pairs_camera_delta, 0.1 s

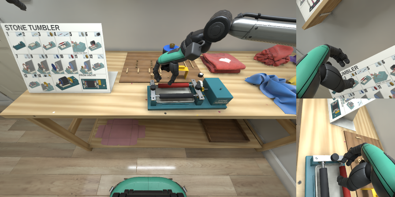R 67 -76 406, 0 65 76, -84 -42 36, 34, tips 15 22 124, 24 71 125, 6 71 125, -10 40 66, -21 39 59. L -335 -271 258, -9 20 98, 15 97 -18, 38, tips 15 -20 125, 24 -73 125, 6 -73 125, -10 -40 66, -21 -39 59. Base. Head 0 34. Camera 374, 0 -65 -76

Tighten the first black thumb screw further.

R: position x=-16 y=+2 z=+3 rotation rx=+0.0 ry=-6.5 rz=-7.6 grip=-1 thumb thumb_x=+0 thumb_y=+0 thumb_z=+0 index index_x=+0 index_y=+0 index_z=+0 middle middle_x=+0 middle_y=+0 middle_z=-1 ring ring_x=+0 ring_y=+0 ring_z=-1 little little_x=+0 little_y=+0 little_z=+0 | L: position x=+0 y=+0 z=+0 grip=-1 thumb thumb_x=+0 thumb_y=+0 thumb_z=+0 index index_x=+0 index_y=+0 index_z=+0 middle middle_x=+0 middle_y=+0 middle_z=+0 ring ring_x=+0 ring_y=+0 ring_z=+0 little little_x=+0 little_y=+0 little_z=+0 | base forward=+0 left=+0 turn_left=+0.0
